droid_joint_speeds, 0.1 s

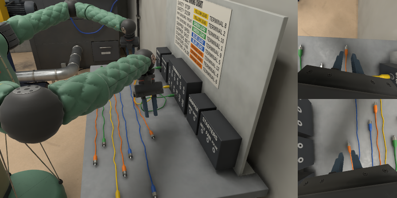R joints 99 40 -101 104 -101 102 -41, 790 -215 90, 10 -41 -91, -97 -24 0, 25. L joints 107 64 -109 111 -104 100 -50, 723 477 97, 3 42 -91, 100 -8 0, 25. Torso joints 579. Base. Camera 716 -966 600, 7 86 -51, 100 -9 0

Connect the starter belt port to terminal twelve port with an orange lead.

[-0.13, 0.05, -0.04, -0.06, -0.02, 0.00, 0.35, 0.78, -0.17, 0.00, -0.02, -0.11, 0.01, -0.06, 0.33, 0.77, 0.004, 0.000, 0.000, 0.00]
